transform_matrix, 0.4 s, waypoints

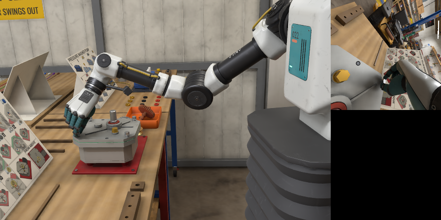R 613 -379 1021, 37 -16 -92, 41 91 0, 2, tips 15 35 125, 15 61 125, 6 43 74, -10 40 66, -22 39 59. Base. Camera 421 696 1442, -8 -94 -32, -99 10 -4
matrix: -0.837 0.406 0.368 0.613 0.372 0.914 -0.162 -0.379 -0.402 0.001 -0.916 1.021; gripper: 0.002; thumb: 0.015 0.035 0.125; index: 0.015 0.061 0.125; middle: 0.006 0.043 0.074; ring: -0.010 0.040 0.066; little: -0.022 0.039 0.059
base: 0.000 0.000 0.000

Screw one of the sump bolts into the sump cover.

matrix: -0.583 0.785 0.211 0.613 0.739 0.620 -0.264 -0.378 -0.337 0.002 -0.941 1.020; gripper: 0.000; thumb: 0.017 0.050 0.118; index: 0.020 0.040 0.118; middle: 0.006 0.043 0.071; ring: -0.010 0.040 0.063; little: -0.021 0.039 0.056
